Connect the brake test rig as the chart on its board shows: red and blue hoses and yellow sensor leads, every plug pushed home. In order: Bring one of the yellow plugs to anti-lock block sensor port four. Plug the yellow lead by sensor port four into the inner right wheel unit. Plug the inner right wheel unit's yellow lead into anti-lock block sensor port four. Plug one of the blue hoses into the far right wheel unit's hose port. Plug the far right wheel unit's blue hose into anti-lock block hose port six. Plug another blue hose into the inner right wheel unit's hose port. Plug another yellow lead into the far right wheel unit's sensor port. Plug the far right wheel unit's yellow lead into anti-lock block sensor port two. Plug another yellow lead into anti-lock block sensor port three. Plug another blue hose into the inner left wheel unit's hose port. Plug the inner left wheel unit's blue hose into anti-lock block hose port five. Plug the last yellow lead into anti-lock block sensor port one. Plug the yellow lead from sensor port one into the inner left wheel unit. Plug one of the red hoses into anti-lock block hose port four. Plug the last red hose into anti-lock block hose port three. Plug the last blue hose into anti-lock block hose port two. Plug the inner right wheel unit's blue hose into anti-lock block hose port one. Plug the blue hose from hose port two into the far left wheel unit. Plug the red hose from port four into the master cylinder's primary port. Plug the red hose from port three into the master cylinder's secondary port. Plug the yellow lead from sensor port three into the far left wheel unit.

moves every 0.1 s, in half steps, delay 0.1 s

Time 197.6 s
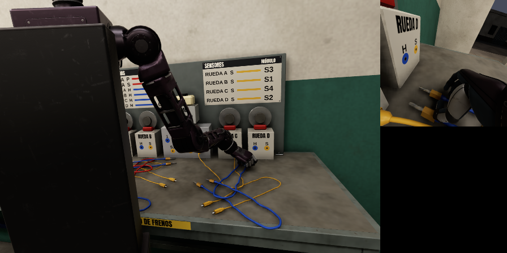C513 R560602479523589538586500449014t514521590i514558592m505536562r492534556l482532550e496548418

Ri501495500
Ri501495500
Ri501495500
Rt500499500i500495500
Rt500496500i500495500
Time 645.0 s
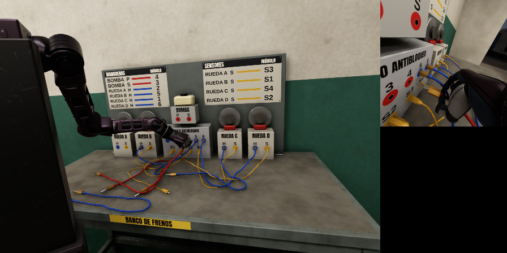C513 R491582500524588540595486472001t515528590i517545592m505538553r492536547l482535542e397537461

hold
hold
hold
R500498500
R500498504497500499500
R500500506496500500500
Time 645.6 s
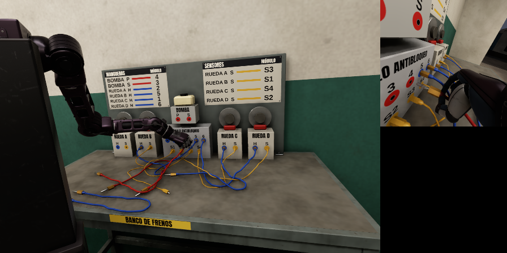C513 R491582500524588540595487472001t515528590i517545592m505538553r492536547l482535542e398537461

R499500509494502500500
R499500509
R500498504498500501500
R501498502498500501500
hold
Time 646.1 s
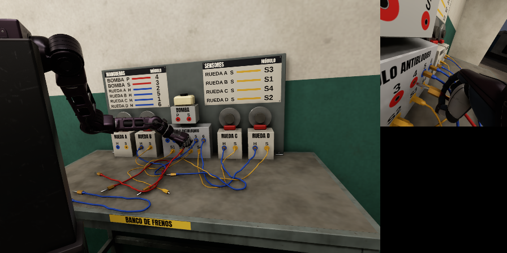C513 R492583502525590537595486471001t515528590i517545592m505538553r492536547l482535542e399535464

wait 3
R497498499
hold
R498498501
R499498503
R499498503
R499498503
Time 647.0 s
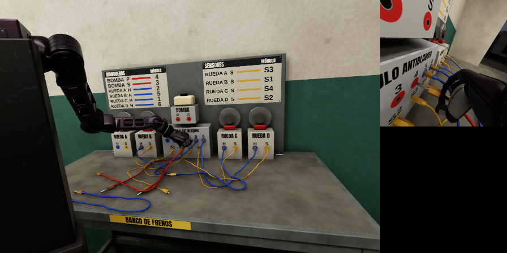C513 R492583503524590536595486471001t515528590i517545592m505538553r492536547l482535542e399535465

hold
R500498500
R500498500
R501498502
R499500503
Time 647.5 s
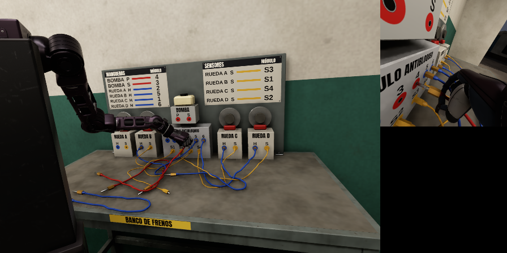C513 R492582503524590536595486471001t515528590i517545592m505538553r492536547l482535542e399535465

R499500503
hold
R500498500
R500498500
hold
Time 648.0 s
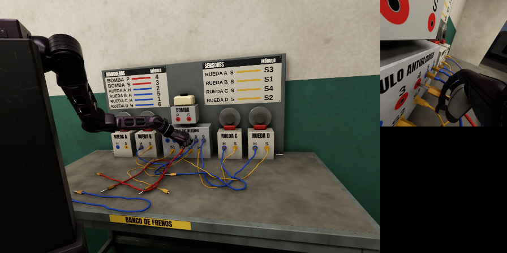C513 R492583504524590536595486471001t515528590i517545592m505538553r492536547l482535542e400534465

R498498501
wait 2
R499498498
hold
R500496500502498499500
R498496501506494498500
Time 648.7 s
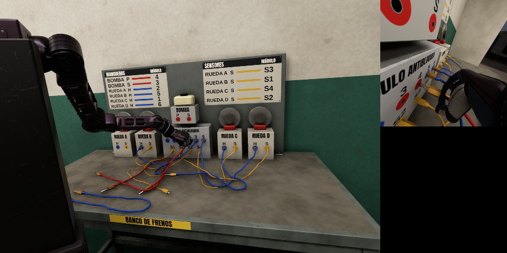C513 R492583504524590536595486471001t515528590i517545592m505538553r492536547l482535542e400534466

R498496501508492499500
R499496503508494499500
R499496503506494500500
R499498503506494500500
R499498503
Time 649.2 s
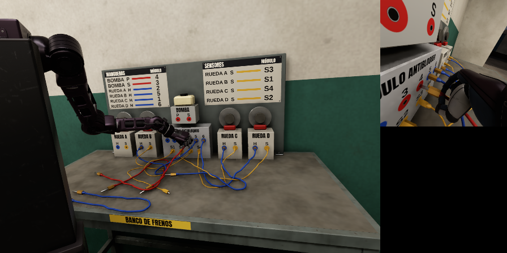C513 R492582505523588542596486475001t515528590i517546592m505538553r492536547l482535542e400536463

R499498503502498499500
R499498503
R500498504
Rt501510495i501490494
R500498504t501511495i501489493
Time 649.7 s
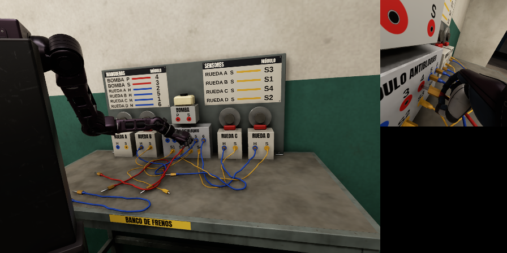C513 R493582506523587544596486477001t515528590i517546592m505538553r492536547l482535542e400537462

Rt501513494i502488492
Rt502514493i503487491
R497500499t502515492i503486490
hold
hold
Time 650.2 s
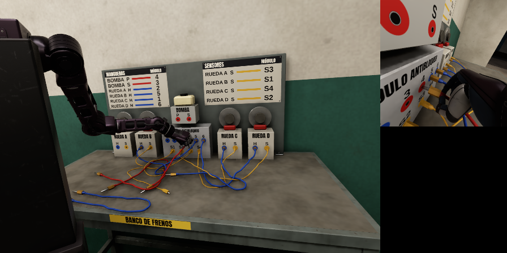C513 R493582507523587544596487477000t514529590i516545592m505538553r492536547l482535542e401537462

hold
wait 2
R500498504t501511495i502489494
R499498507t501507497i501492496m500500499
R499496507t501508496
Rt501510496i502490494
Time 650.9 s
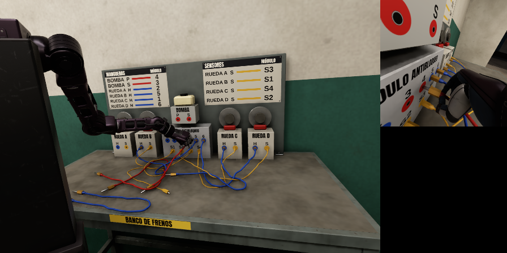C513 R493582507523587544596486477000t514529590i515546592m505538553r492536547l482535542e401537463

R500498504t502512494i503488492
Rt502513493i503487491
Rt502515492i503486490
Rt502516491i503485489
hold
hold
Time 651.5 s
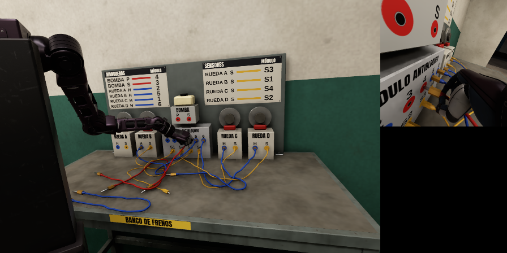C513 R493582507523587544596486477000t514529590i516545592m505538552r492536547l482535542e401536463

R498498505
R499498509
R499498509
hold
hold
